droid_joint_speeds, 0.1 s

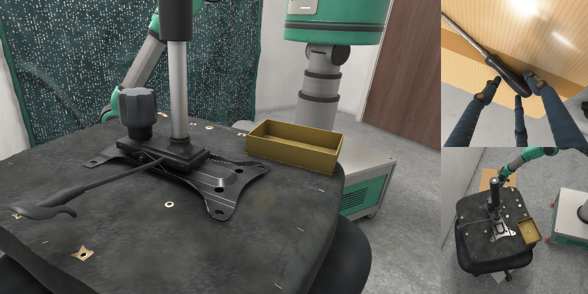R joints 7 103 27 17 1 12 -81, 893 -103 249, 35 -4 -93, -89 28 -35, 63. Torso joints 154. Camera 859 807 829, -41 -81 -43, -90 44 3

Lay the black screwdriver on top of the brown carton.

[0.00, 0.00, 0.00, 0.00, 0.00, 0.00, 0.00, 0.51, 0.000]
